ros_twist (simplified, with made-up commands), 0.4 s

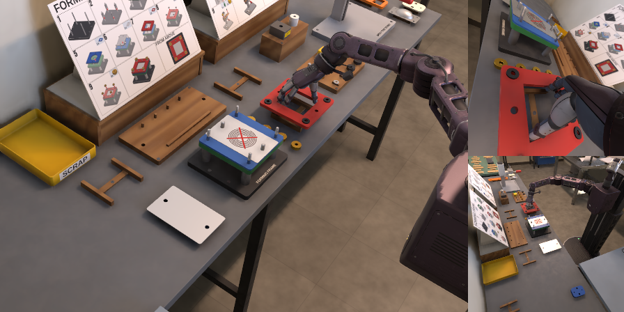R 576 -361 55, -3 -1 -100, 66 75 -3, 81, tips 11 -5 104, 18 87 105, 4 100 102, -8 87 102, -15 27 56. Base. Camera 71 887 1080, 35 -63 -69, -81 -57 11

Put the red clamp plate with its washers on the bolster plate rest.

twist: {linear: {x: 0.000, y: -0.001, z: -0.056}, angular: {x: 0.00, y: 0.00, z: 0.00}}
gripper: {position: 0.081}
thumb: {thumb_x: 0.000, thumb_y: 0.000, thumb_z: 0.000}
index: {index_x: 0.000, index_y: 0.000, index_z: 0.000}
middle: {middle_x: 0.000, middle_y: 0.000, middle_z: 0.000}
ring: {ring_x: 0.000, ring_y: 0.000, ring_z: 0.000}
little: {little_x: 0.000, little_y: 0.000, little_z: 0.000}
cmd_vel: {linear: {x: 0.000, y: 0.000}, angular: {z: 0.000}}
